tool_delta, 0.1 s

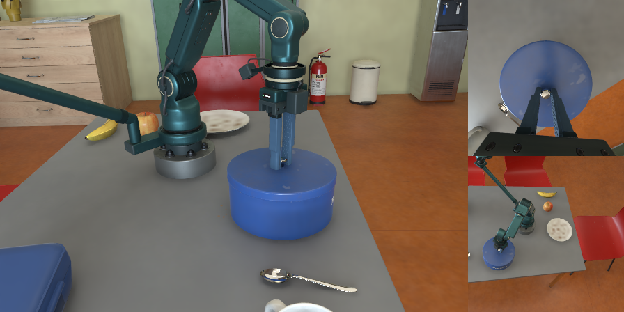R 73 309 632, -3 100 -3, 75 4 66, 20. Camera 415, -2 43 90, 100 4 0

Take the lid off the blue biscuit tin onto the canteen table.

R500500498500500500481
